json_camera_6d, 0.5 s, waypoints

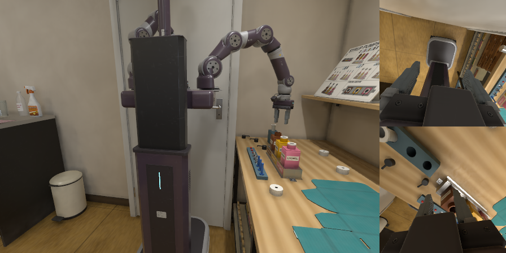R 525 -30 1007, 1 97 23, 66 17 -73, 44. L -59 -181 1179, 1 97 23, 98 4 -19, 94. Base. Camera 394, -1 -97 -23
{"right": {"position": [0.525, -0.030, 1.007], "rotation": [0.751, -0.153, 0.642, 0.660, 0.165, -0.733], "gripper": 0.044}, "left": {"position": [-0.059, -0.181, 1.179], "rotation": [0.190, -0.226, 0.955, 0.982, 0.037, -0.187], "gripper": 0.094}, "base": [0.000, 0.000, 0.000]}

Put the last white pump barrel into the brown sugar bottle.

{"right": {"position": [0.568, -0.049, 1.173], "rotation": [0.830, -0.136, 0.541, 0.558, 0.183, -0.809], "gripper": 0.044}, "left": {"position": [-0.059, -0.181, 1.179], "rotation": [0.190, -0.226, 0.955, 0.982, 0.036, -0.187], "gripper": 0.094}, "base": [0.000, 0.000, 0.001]}
